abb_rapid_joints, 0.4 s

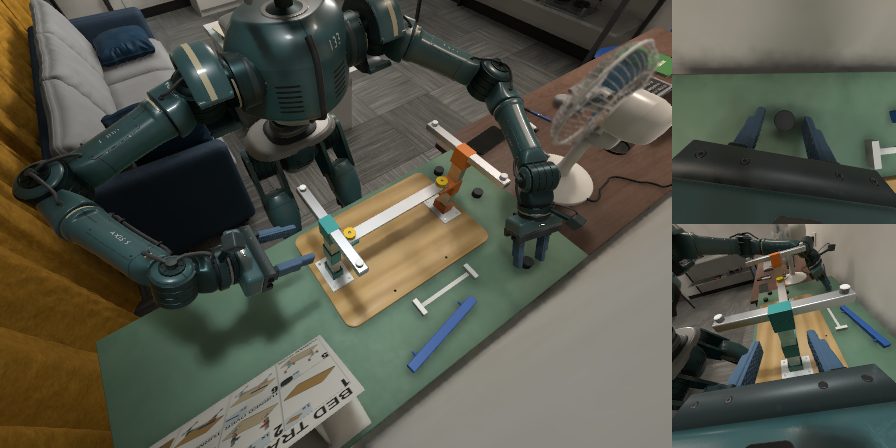R joints 73 77 -78 105 -28 63 -83, 410 -213 211, 1 93 -37, 100 -1 0, 62. L joints 67 41 -76 72 -114 54 18, 650 263 21, 49 -13 -86, -26 -97 0, 51. Torso joints 356. Base. Camera 692 -286 697, -48 27 -83, 54 84 -4
T_ROB_R: MoveAbsJ [72.8,77.3,-77.8,105.2,-27.8,62.7,-82.6], vmax, fine, tool0;
T_ROB_R: g_MoveTo 62.2;
T_ROB_L: MoveAbsJ [67.4,41.4,-76.3,71.7,-114.5,53.6,17.6], vmax, fine, tool0;
T_ROB_L: g_MoveTo 51.3;
Set_torso [355.8];
Set_base [0.0,0.0,0.0];

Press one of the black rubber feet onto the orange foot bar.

T_ROB_L: g_MoveTo 11.9;
